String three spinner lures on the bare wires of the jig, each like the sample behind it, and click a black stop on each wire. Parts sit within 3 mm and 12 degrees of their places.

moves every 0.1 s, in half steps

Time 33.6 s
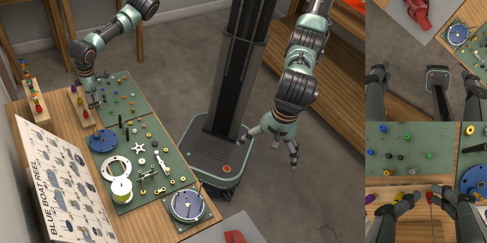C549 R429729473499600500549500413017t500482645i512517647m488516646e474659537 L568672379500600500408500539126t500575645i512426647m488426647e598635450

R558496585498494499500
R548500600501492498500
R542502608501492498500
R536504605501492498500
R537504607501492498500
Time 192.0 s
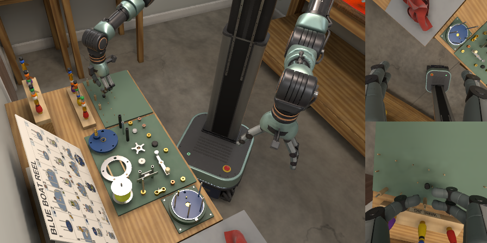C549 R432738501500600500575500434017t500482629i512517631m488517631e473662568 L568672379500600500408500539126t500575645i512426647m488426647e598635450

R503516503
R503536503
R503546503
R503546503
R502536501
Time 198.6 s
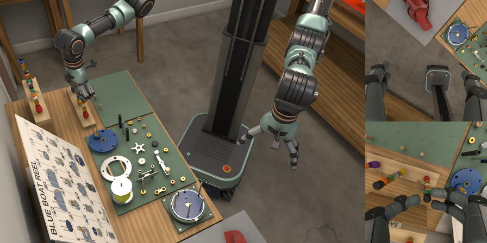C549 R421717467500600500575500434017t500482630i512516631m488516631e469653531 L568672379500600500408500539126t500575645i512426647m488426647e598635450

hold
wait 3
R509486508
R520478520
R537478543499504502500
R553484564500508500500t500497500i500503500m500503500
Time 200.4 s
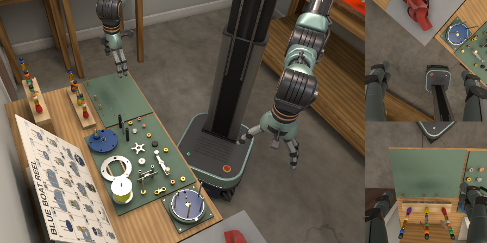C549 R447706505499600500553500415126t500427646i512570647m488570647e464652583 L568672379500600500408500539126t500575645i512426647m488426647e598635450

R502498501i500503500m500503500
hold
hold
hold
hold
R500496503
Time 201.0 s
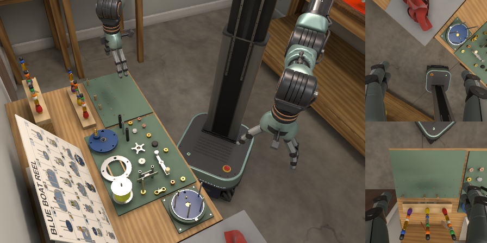C549 R447706505500600500553500415126t500426646i512573647m488573647e464652583 L568672379500600500408500539126t500575645i512426647m488426647e598635450

hold
hold
R502498501
hold
hold
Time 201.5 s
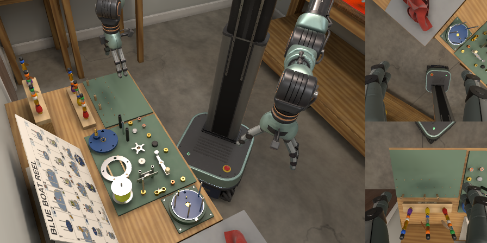C549 R447706505500600500553500415126t500426646i512573647m488573647e464652583 L568672379500600500408500539126t500575645i512426647m488426647e598635450

hold
hold
hold
hold
hold
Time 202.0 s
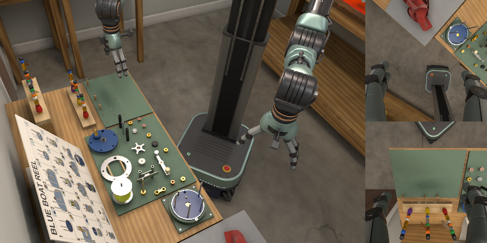C549 R447706505500600500553500415126t500426646i512573647m488573647e464652583 L568672379500600500408500539126t500575645i512426647m488426647e598635450

done
